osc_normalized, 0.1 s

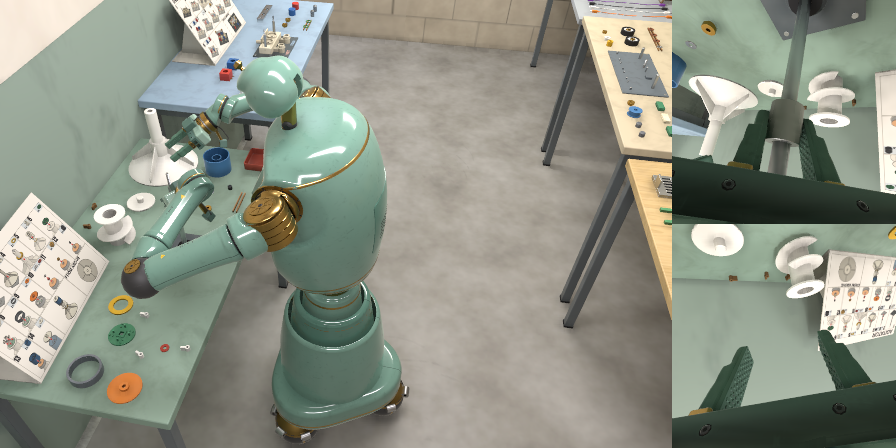R 535 -180 965, 71 49 -50, -57 82 0, 66. L 460 3 922, 58 -40 -71, 57 82 0, 30. Base. Camera -220 1119 1992, 13 -72 -69, -98 -19 0

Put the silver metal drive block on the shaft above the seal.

[0.046, -0.072, -0.012, 0.000, 0.001, -0.101, -0.19, 0.000, 0.003, -0.066, 0.000, 0.000, 0.000, 0.64, 0.000, 0.000, 0.000]
